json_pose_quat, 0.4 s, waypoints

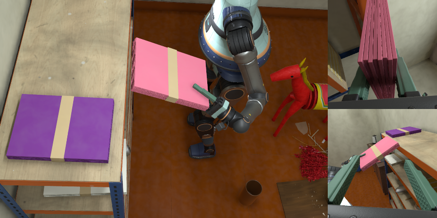R 250 -101 458, 28 96 -7, 93 -29 -22, 80. L 245 452 232, 83 -42 36, -40 0 92, 30. Camera 440 1256 1390, -6 -52 -85, -100 0 7
{"right": {"position": [0.250, -0.101, 0.458], "rotation": [0.466, -0.629, -0.373, -0.498], "gripper": 0.080}, "left": {"position": [0.245, 0.452, 0.232], "rotation": [0.661, 0.508, 0.250, 0.493], "gripper": 0.030}}

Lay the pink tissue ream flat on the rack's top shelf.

{"right": {"position": [0.250, -0.102, 0.458]}, "left": {"position": [0.345, 0.453, 0.317], "rotation": [0.633, 0.554, 0.316, 0.440], "gripper": 0.000}}
